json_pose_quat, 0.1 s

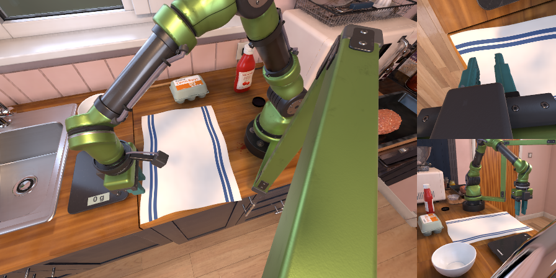R 254 375 105, 0 0 -100, 63 -77 0, 26. Camera 15 436 537, 28 -51 -81, -88 -47 0
{"arm": {"position": [0.254, 0.375, 0.105], "rotation": [0.002, 0.942, 0.336, -0.001], "gripper": 0.026}}

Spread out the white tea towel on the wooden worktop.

{"arm": {"position": [0.238, 0.409, 0.092], "rotation": [0.003, 0.939, 0.344, -0.001], "gripper": 0.023}}
